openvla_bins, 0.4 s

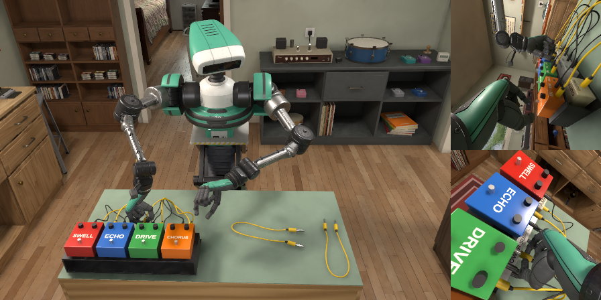R -284 265 1326, 43 82 38, -90 33 30, 2, tips 17 34 107, 19 56 107, 6 45 62, -10 43 56, -22 42 51. L -75 211 1226, -29 92 -25, 92 34 19, 12, tips 16 -28 125, 15 -67 126, 6 -43 74, -10 -40 66, -21 -39 59. Base. Camera 992, -3 -85 -53

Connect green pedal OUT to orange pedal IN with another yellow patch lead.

127 134 117 128 128 128 0 128 128 128 128 128 128 128 128 128 128 128 128 128 128 128 128 128 128 128 128 128 31 128 128 128 128 128 128 128 128 128 128 128 128 128 128 128 128 128 128
